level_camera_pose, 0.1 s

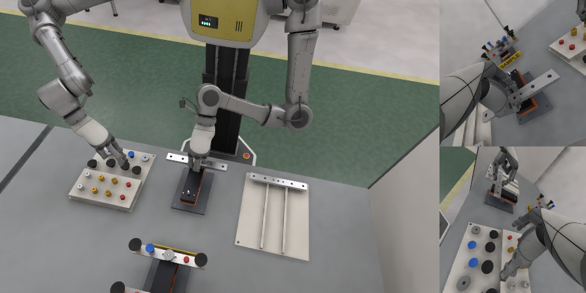R -333 728 504, 0 100 0, 83 0 -55, 104, tips 9 -10 133, 26 112 135, 6 113 135, -11 43 72. L -38 745 488, 0 100 0, 18 0 98, 20, tips 15 -31 134, 26 -67 136, 7 -68 135, -11 -46 60. Base. Camera 860, 4 80 60, 100 -5 0
R417682376500600500583500445104t500500500i500500500m500500500r500500500 L490686372500600500518500598020t500500500i500500500m500500500r500500500 B500500500

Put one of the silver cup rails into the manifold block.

L490687372500600500517500599006t500478493i497512496m500511496r500501500
